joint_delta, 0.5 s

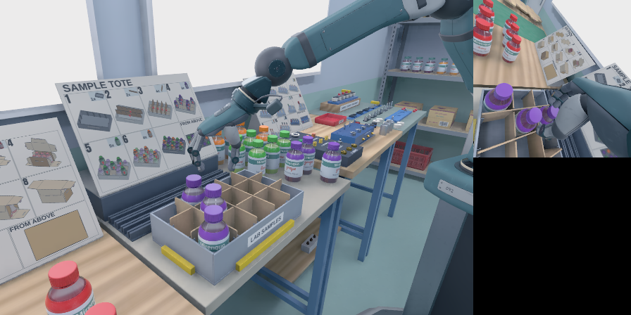R joints 23 32 88 23 0, 665 -244 160, 0 0 -100, 92 -40 0, 50, tips 15 14 124, 21 79 125, 5 80 126. Torso joints 610. Base. Camera 888 293 412, -42 -83 -37, -90 44 3

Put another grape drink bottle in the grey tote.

R572403635463502499t500500500i500500500 B500500500
